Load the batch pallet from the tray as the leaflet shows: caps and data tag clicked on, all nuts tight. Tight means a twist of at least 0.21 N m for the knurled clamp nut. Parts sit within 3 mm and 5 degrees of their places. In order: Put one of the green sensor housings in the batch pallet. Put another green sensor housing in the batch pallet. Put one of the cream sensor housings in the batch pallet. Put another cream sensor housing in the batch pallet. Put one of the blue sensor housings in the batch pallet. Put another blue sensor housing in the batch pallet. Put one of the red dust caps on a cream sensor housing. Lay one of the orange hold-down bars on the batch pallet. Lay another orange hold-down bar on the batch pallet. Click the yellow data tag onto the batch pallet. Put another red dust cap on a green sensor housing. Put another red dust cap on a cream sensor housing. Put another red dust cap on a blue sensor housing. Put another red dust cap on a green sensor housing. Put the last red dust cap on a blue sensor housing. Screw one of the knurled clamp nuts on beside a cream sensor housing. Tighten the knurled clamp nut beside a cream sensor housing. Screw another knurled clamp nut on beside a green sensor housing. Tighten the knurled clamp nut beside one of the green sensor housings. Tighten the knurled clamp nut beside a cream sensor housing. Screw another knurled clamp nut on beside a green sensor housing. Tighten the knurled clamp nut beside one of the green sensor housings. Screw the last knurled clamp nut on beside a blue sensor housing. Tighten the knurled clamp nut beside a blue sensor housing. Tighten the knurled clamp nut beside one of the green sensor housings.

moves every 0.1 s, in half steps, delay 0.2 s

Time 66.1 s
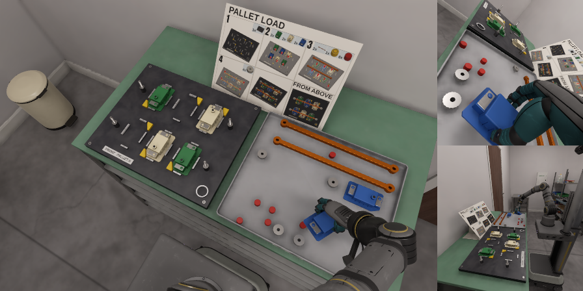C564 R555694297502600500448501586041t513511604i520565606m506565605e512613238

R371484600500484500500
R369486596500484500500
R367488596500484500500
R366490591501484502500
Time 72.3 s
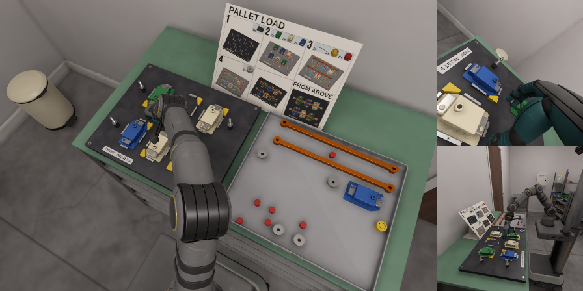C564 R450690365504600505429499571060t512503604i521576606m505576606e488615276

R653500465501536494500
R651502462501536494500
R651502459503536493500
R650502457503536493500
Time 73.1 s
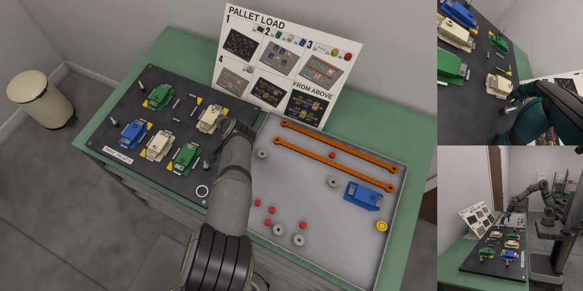C564 R502690352513599505466499594061t512502604i521577606m505576605e495607258

R646508453500534493500
R647510452500536493500
R646510451500536493500
R645512444500536493500
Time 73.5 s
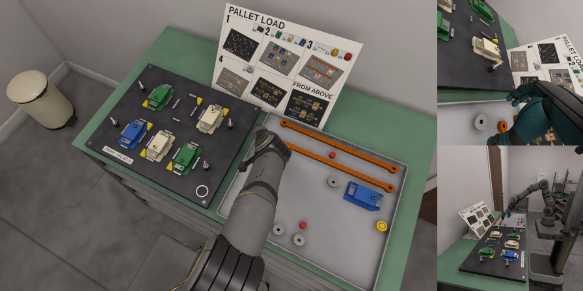C564 R527692343517598503486500599061t512502604i521577606m505576605e498608255

R644512443500536493500
R643512441500536493500
R643512441498536494500
R641514439498536494500
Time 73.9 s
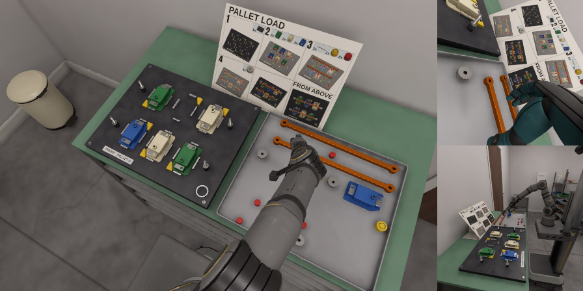C564 R552694333521598499507500600061t512502604i520577606m505576605e503610253

R640516438498538494500
R638518437497538492500
R634520435497538492500
R616522441497532492500
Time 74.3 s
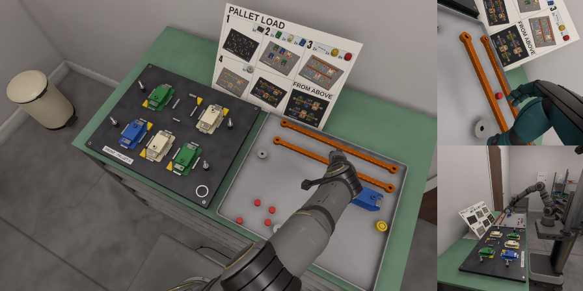C564 R577697322523597493529500596061t513502604i520577606m505576605e510614254

R593524449498528494500
R561522466498520497500
R537520479499512498500
R516514492499506498500
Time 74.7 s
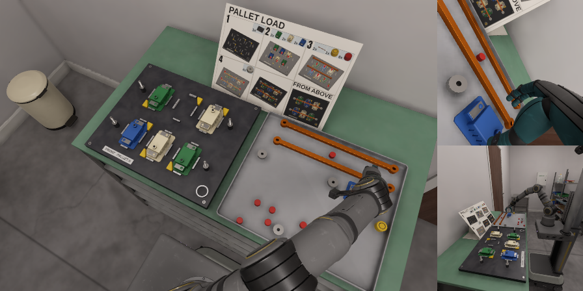C564 R594701312524596487546500589061t513502604i520577606m505576605e516619256

hold
hold
hold
hold
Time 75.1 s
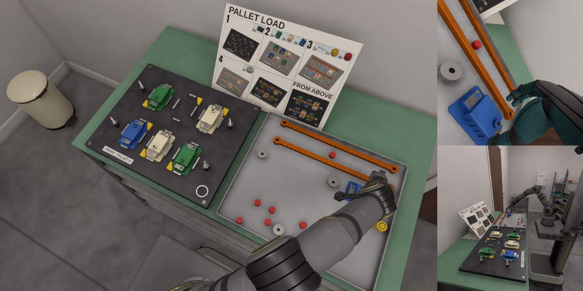C564 R596702311525596486548500588061t513502604i520577606m505576605e517620257

hold
hold
R498500501
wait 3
R498520501
R497538502
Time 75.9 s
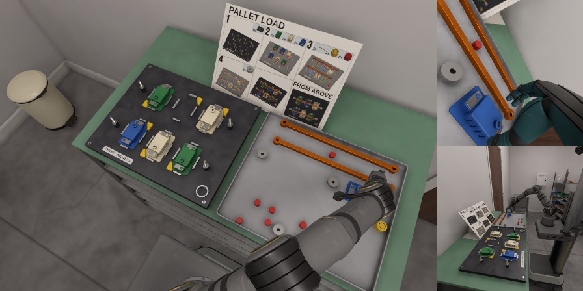C564 R596702311525596486548500588061t513502604i520577606m505576605e517620257

R497548502
R498542501t500503500i499499500m500497500
R497532499t500509500i499493500m500492500
R500522500t500512500i500490500m500488500
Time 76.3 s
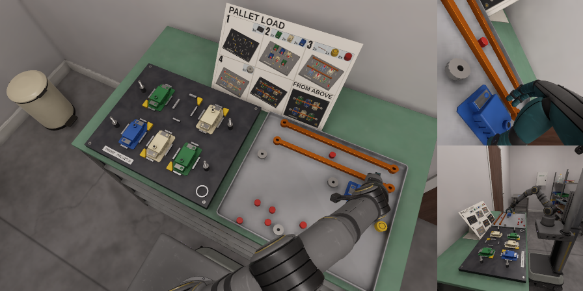C564 R596709312525596486548500588061t513503604i520577606m505576605e519622258

R500512500t500512500i500490500m500488500
Rt500511500i500490500m500488500
R500502500t500498500i500491500m500501500
Rt501505499i500498499m500498499
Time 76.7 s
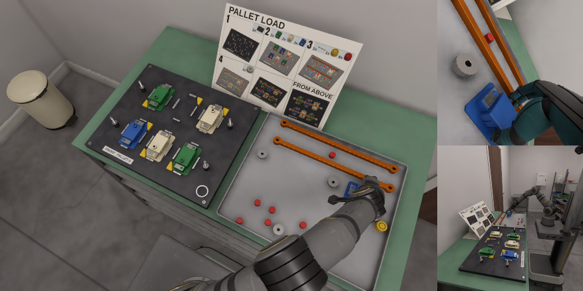C564 R596712312525596486548500588042t512511605i520566606m505566606e520624258

Rt501513498i499497499m500495498
Rt502519497i499496499m500492498
Ri499494499
R501498502t502518497i500492499m500491498
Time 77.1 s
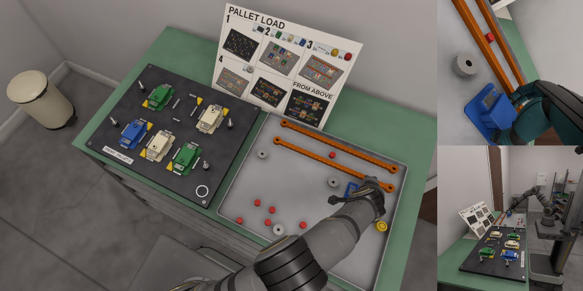C564 R596712312525596486548500588041t512511604i520565605m505565605e521624258

R501492502
R500486500
R500474500
R498466501
R498464501
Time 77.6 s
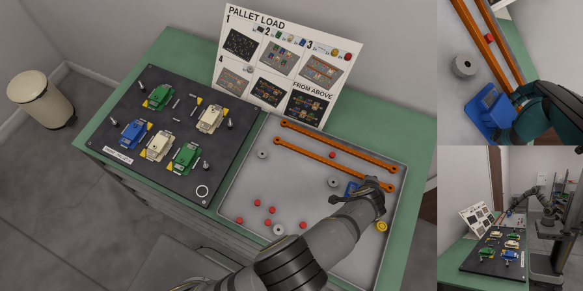C564 R596711312525596486548500588041t513512604i520565605m506565605e520623258

R500468500
R499480498
hold
hold
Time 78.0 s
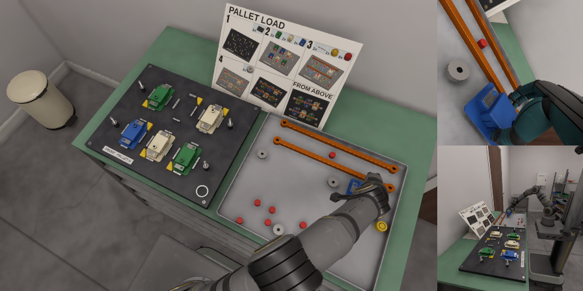C564 R595705312525596486548500588041t513512604i520565605m506565605e517621257

hold
R490484506500496500500
R473466517500490500500
R436454538500476500500
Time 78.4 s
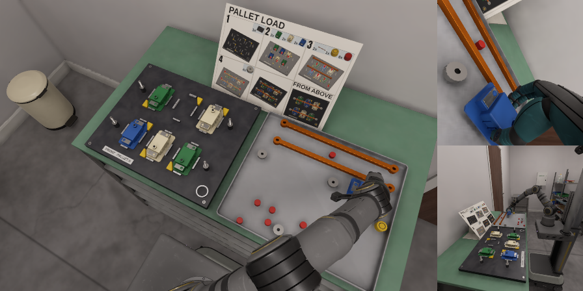C564 R595704312525596486548500588041t513512604i520565605m506565605e517620257

R405454555500466500500
R378462569501458502500
R366470577501456502500
R363476579501456502500
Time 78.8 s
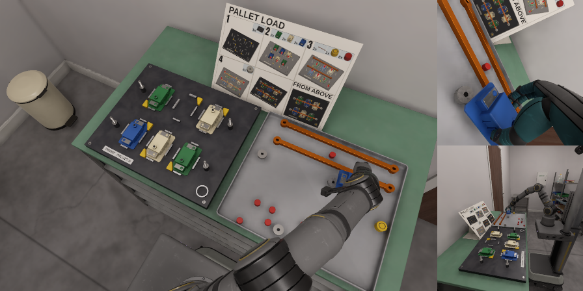C564 R581697320527596491532500595041t513512604i520565605m506565605e511614255

R364480581500456500500
R364482581500456500500
R364484581500454500500
R364486581499456503500
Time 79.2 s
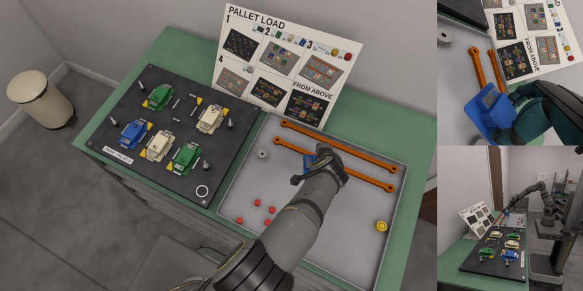C564 R558693334529596498506500600041t513512604i520565605m506565605e505610254

R364486581501456502500
R363486579501456502500
R363486579500456500500
R363488579500456500500
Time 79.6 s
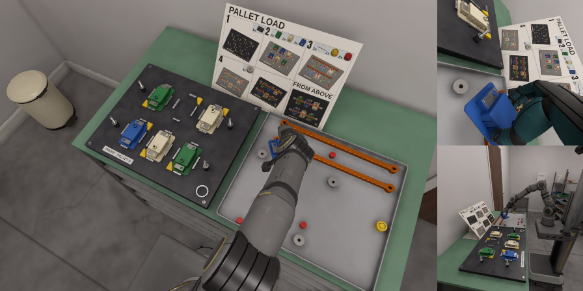C564 R534691349528596506480500598041t513512604i520565605m506565605e501610258

R364492581500456500500
R366496580501456502500
R366496580501456502500
R366498580501456502500
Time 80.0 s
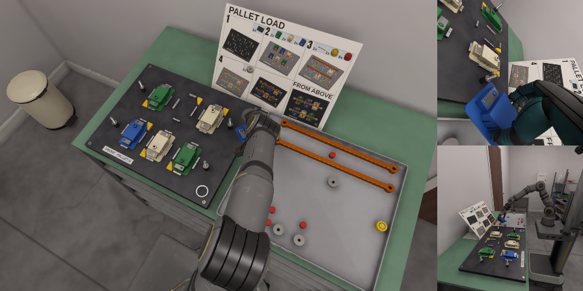C564 R510689363526596513455500589041t513512604i520565605m506565605e500612265

R365502578500456500500
R365506578500456500500
R368510579500456500500
R368520579501456502500
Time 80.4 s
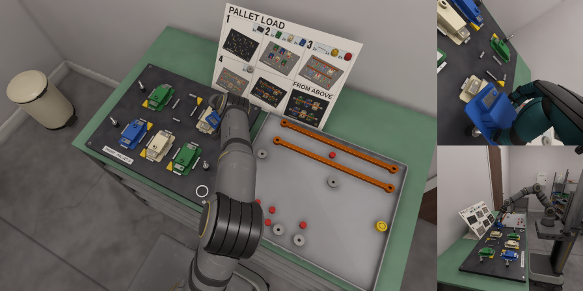C564 R486689377521596518433501574041t513512604i520565605m506565605e498619277

R373534575501456502500
R393550563501462502500
R421560547503472501500
R455556526503484501500
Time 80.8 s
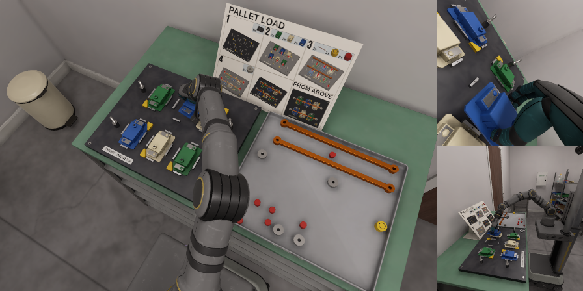C564 R464695390516596523416501554041t513512604i520565605m506565605e492633292

R480544513503492501500
R495524503
hold
hold
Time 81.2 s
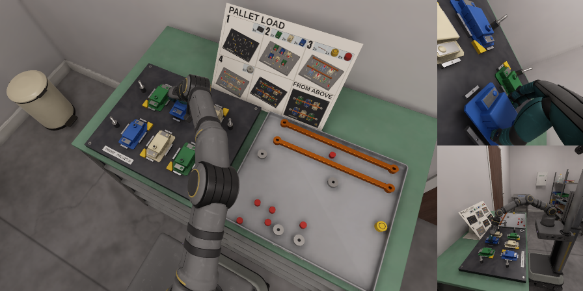C564 R458703394514596525412500548041t513512604i520565605m506565605e490641297

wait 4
R503498498
hold
hold
hold
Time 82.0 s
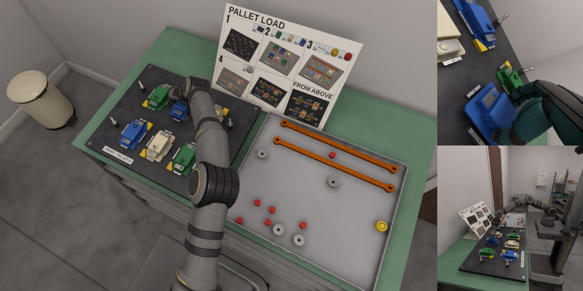C564 R458704394513596525412500548041t513512604i520565605m506565605e490641297

R502502499
R500506500499498498500
R500512500
R500514500
R500514500
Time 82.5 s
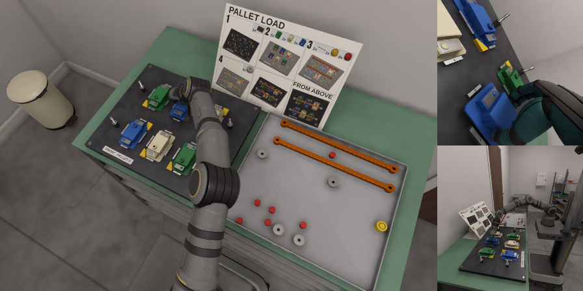C564 R458704394514596525412500547041t513512604i520565605m506565605e490642298

R502512499t500513498i499494499m499493498
R501510497t500505500i500498500m500498500
Rt500499500i500501500m500501500
Rt500499500i500501500m500501500
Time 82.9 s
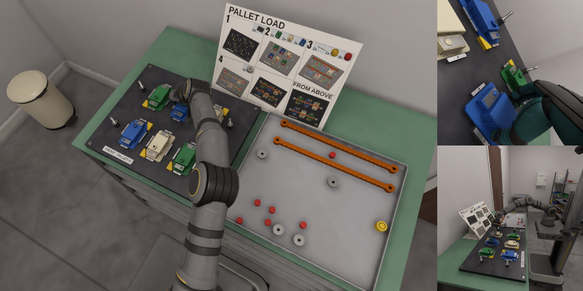C564 R458707394514596525412501547041t513512604i520566605m505565605e490643298

R502500499t500498500i500502500m500502500
Rt500498500i500502500m500502500
Rt500495500i500506500m500506500
hold
hold
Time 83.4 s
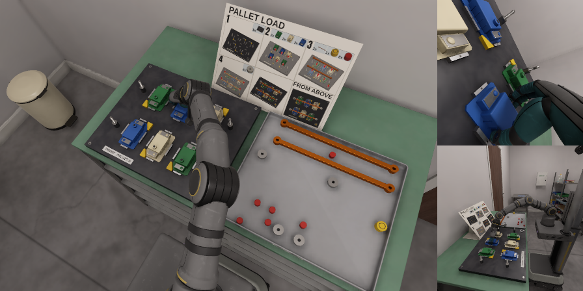C564 R458708394514596524412501547047t513509604i520569605m506569605e490643298

R500478500i500503500
R503454498500502500500i500504500
R522430493500510500500
R549422484498520501500i499500500
